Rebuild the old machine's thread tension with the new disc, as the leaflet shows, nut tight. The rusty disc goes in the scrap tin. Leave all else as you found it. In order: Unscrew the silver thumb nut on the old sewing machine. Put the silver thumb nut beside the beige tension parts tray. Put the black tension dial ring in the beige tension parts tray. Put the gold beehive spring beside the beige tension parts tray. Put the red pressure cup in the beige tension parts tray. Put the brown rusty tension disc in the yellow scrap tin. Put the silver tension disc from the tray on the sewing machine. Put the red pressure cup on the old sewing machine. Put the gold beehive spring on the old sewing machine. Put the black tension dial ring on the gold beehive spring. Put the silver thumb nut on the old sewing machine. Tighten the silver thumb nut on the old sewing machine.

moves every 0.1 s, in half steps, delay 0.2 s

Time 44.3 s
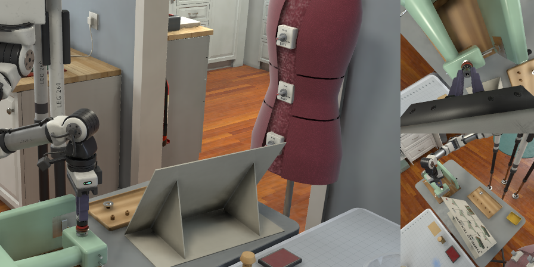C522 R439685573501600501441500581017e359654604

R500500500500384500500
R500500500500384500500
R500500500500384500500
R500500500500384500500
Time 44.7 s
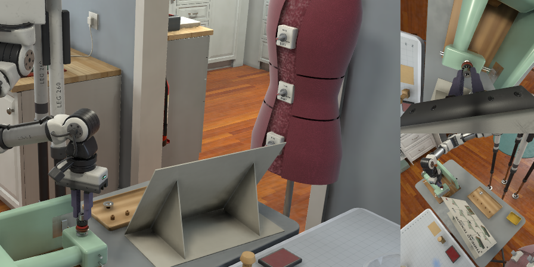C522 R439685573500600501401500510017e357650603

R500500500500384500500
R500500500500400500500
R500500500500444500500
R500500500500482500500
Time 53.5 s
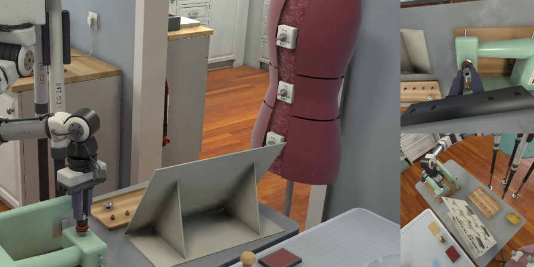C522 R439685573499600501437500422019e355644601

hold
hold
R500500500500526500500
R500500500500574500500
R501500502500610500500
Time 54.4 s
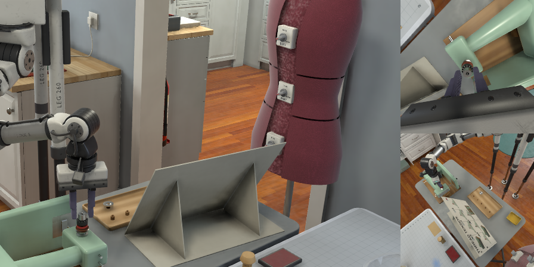C522 R439685573500600501400500490028e357650603

R502500499500624500500
R502500499501624502500
R500502500501626502500
R500502500500626500500
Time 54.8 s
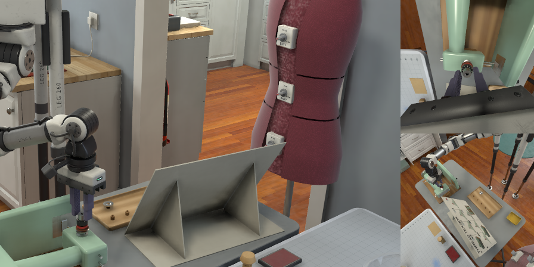C522 R439685573501600501430500571028e360657605

R500502500500624500500
R500500500500624500500
R500500500500624500500
R500500500500598500500
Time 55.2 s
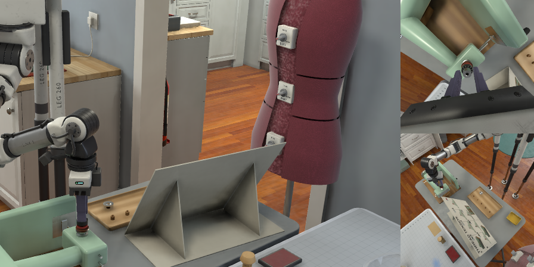C522 R439685573501600500512500599028e363663607

R500500500500550500500
R500500500500514500500
hold
hold
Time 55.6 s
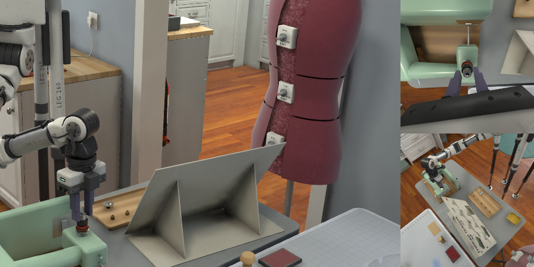C522 R439685573501600499563500577028e363663607

hold
R500500500500500500497
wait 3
R500500500500500500497
hold
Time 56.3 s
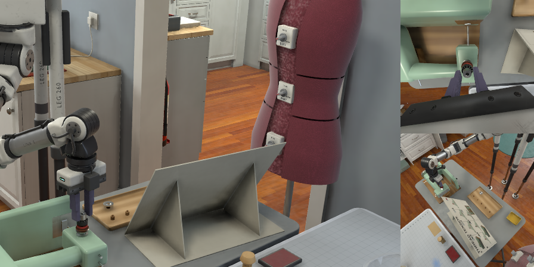C522 R439685573501600499563500577025e363663607

R500500500500500500497
hold
R500500500500500500497
hold
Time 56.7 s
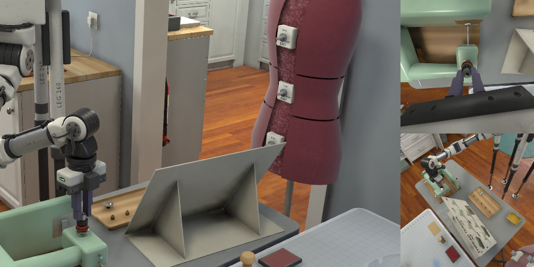C522 R439685573501600499563500577019e363663607

R500500500500500500497
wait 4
R500500500500500500497
hold
hold
R500500500500474500500
R500500500500430500500
R500500500500398500500
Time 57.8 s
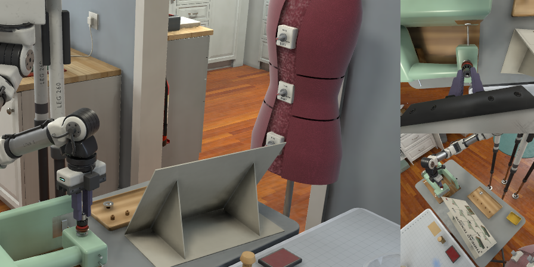C522 R439685573501600499562500578017e363662607

R500500500500386500500
R500500500500384500500
R500500500500384500500
R500500500500384500500
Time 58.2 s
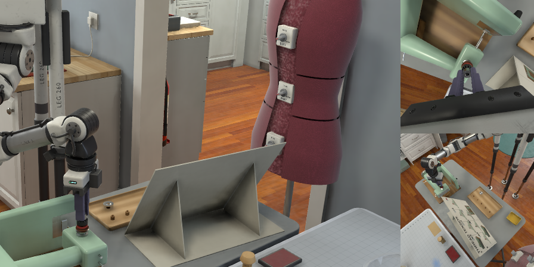C522 R439685573501600500495500600017e360658605

R500500500500382500500
R500500500500382500500
R500500500500384500500
R500500500500384500500
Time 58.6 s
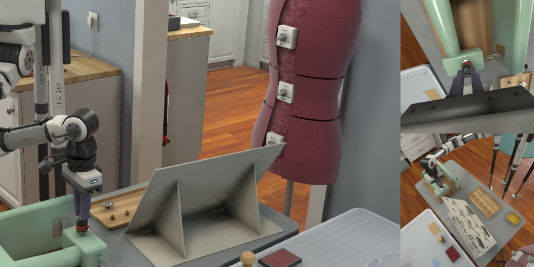C522 R439685573501600501422500563017e358653604

R500500500500384500500
R500500500499384498500
R500500500499384498500
R500500500500384500500
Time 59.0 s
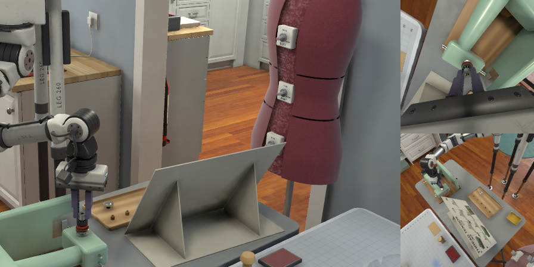C522 R439685573500600501401500485017e357649602

R500500500500408500500
R500500500500452500500
hold
hold
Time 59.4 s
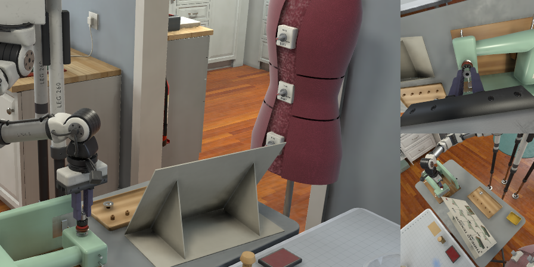C522 R439685573499600501435500424017e356646602

R500498500500500500500e498492499
R500496500e497486497
Re497486497
hold
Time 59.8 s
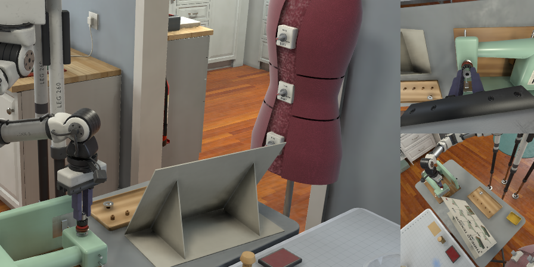C522 R439685573499600501437500422017e356645601

hold
R500500500500500500511
hold
hold
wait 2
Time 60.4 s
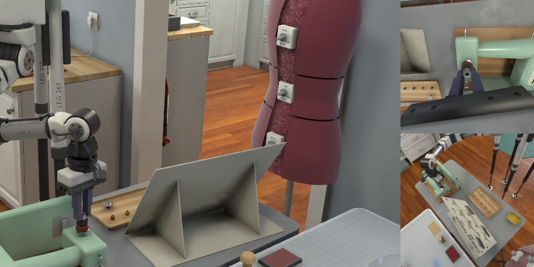C522 R439685573499600501437500422017e356644601

hold
hold
hold
R500500500500522500500
R500500500500570500500
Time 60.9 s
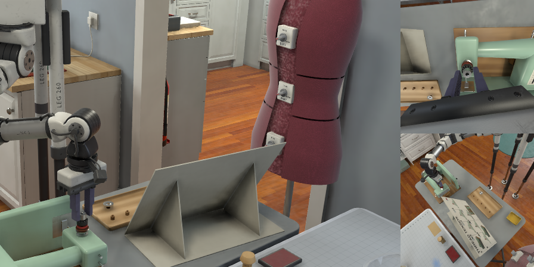C522 R439685573499600501437500422028e356644601

R501500502500608500500
R500500500500622500500
R500500500500624500500
R500500500500626500500
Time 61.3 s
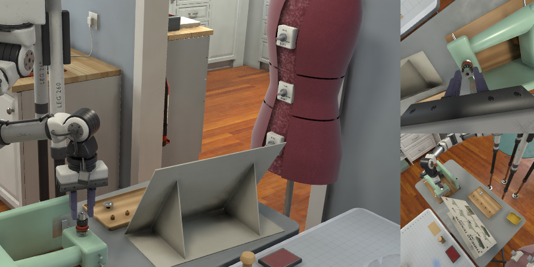C522 R439685573500600501403500476028e357648602

R502500499500626500500
R502502499500624500500
R500502500501624502500
R500500500500624500500
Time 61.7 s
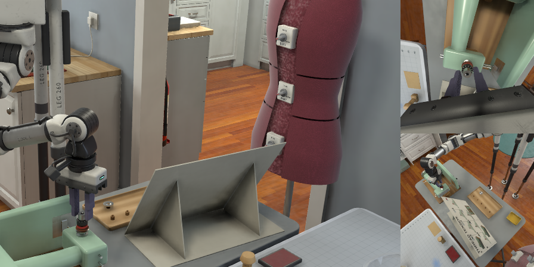C522 R439685573501600501421500561028e359655604

R500500500500624500500
R500500500500624500500
R502500499500626500500
R502500499500626500500
